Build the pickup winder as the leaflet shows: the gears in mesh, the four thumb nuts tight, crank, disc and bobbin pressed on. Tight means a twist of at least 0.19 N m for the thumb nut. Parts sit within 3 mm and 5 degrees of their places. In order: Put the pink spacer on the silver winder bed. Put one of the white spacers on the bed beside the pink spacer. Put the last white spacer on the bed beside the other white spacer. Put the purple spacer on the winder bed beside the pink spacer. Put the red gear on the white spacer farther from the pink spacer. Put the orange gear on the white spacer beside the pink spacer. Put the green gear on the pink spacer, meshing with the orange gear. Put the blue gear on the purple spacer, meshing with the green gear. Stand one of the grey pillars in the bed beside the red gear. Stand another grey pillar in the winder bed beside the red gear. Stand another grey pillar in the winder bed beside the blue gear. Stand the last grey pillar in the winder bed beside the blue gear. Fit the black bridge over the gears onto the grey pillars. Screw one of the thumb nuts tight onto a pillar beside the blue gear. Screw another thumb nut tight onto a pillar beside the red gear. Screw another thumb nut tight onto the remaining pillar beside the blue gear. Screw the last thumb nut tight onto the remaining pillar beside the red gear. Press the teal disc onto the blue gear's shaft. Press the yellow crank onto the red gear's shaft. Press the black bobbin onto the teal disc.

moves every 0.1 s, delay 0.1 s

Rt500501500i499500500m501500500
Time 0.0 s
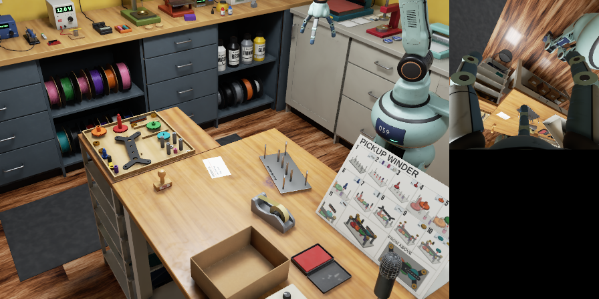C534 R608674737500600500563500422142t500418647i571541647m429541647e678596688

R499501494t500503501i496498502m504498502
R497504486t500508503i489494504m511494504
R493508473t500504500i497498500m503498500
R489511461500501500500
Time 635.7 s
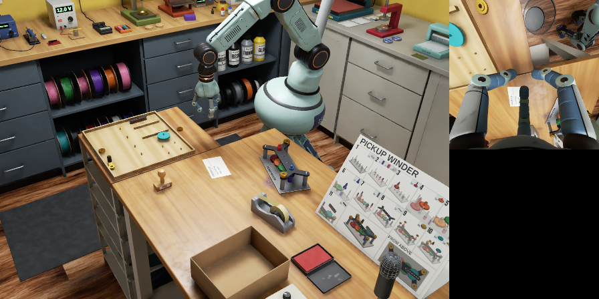C534 R487723646502600500598498478031t500477646i520512646m480512647e554615676

R463503530501513501500
R467512524500509500500i501500500
R472520518500506500500
R476523515500505501500
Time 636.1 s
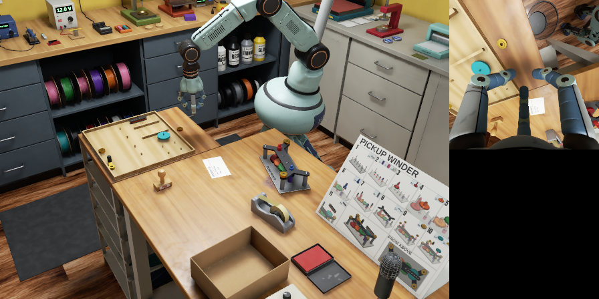C534 R472726657503600500593497462032t500476646i521512647m479512647e543620681

R477524514500505501500
R477524514500505501500
R478524513500505501500
R486519509
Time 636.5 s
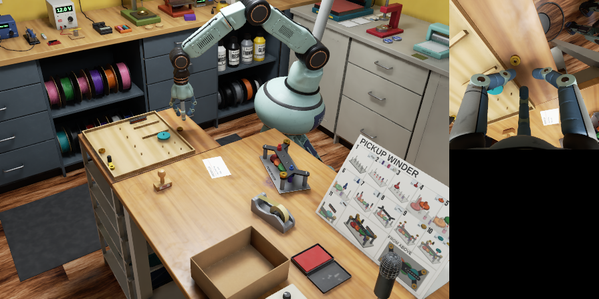C534 R461736663502600500590498455033t500476646i521512647m479512647e534629683

R495514503
R500511500
R501510500
R501507500
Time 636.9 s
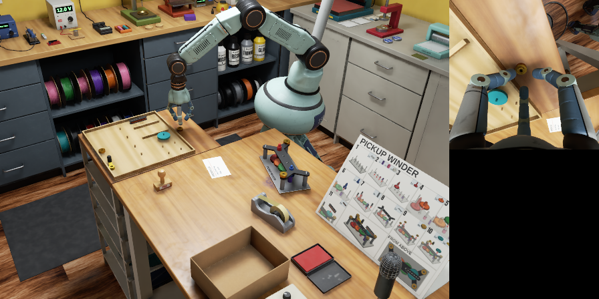C534 R459742665502600500589498454033t500476646i521512647m479512647e530634684

hold
hold
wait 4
R499503501
R497506501
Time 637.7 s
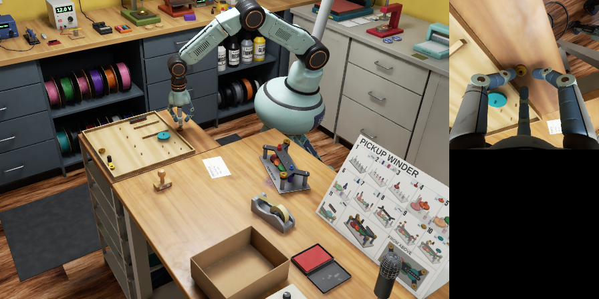C534 R459744665502600500589499454033t500476646i521512647m479512647e529635683

R496508501
R497507501
R499507501
R500508500
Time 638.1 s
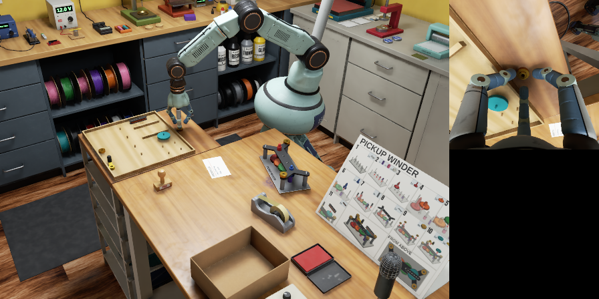C534 R458747665502600500589498454033t500476646i521512647m479512647e527637683

R500508500
R499507500
hold
hold
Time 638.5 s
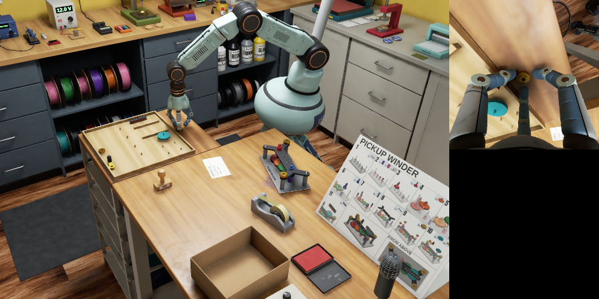C534 R458750665502600500589498454033t500476646i521512647m479512647e527638683

hold
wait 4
R500502500
R500504500
hold
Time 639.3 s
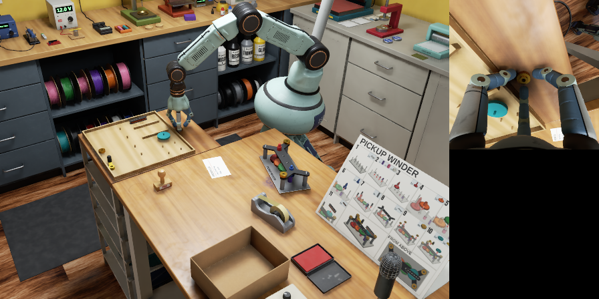C534 R458750665502600500589499454033t500476646i521512647m479512647e526639683

hold
hold
Rt500505500i496498500m505498500
hold
Rt500505500i496498500m505497500
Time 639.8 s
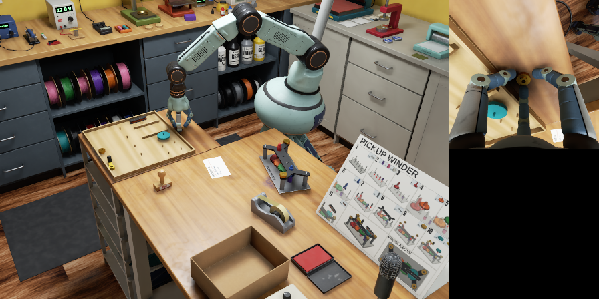C534 R458751665502600500589499454029t500478646i520511647m481511647e526639683

Rt500504500i496498500m502499500
Rt500502499i497498499m503498498
Rt500504498i494496497m507496496
Rt500503498i496498498m506496497
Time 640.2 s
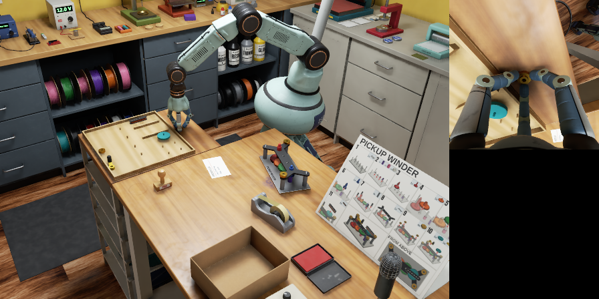C534 R458751665502600500589499454021t500482646i516509646m484510646e526639683

Rt500504499i495498498m506496498
Ri496498498
Rt500504499
hold
R501500501i497498499m505497498
R502497502t500503499i496498499m506496498
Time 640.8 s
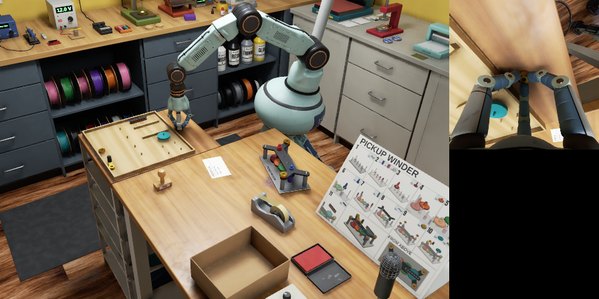C534 R458751665501600500589499454014t500485645i513507644m487508646e526639683

R501494502t500504498i495497498m506496497
R500490500i494497497m507496496
R500487499t500505498i493496497m508496496
R500487500t500502499i496498498m505498497
